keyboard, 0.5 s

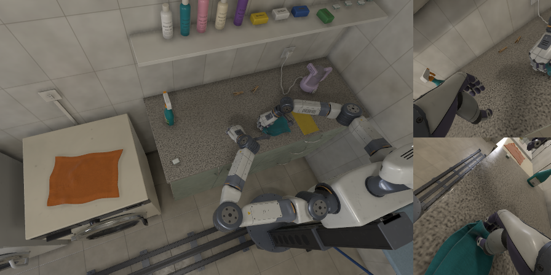R 483 1178 640, 19 98 7, -93 20 -31, 6, tips 16 40 122, 20 61 125, 4 59 125, -12 57 122, -28 58 109. L 262 1034 496, 7 99 12, 34 9 -94, 47, tips 15 -15 125, 21 -78 125, 4 -78 125, -13 -78 122, -28 -80 109. Base. Camera 1196, 9 90 42, 100 -10 0

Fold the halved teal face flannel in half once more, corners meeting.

R> d3 r7 w1 x6 thumb 1 2 -1 index 0 -1 -1 middle 1 -1 0 ring 0 -2 0 little 0 -1 0
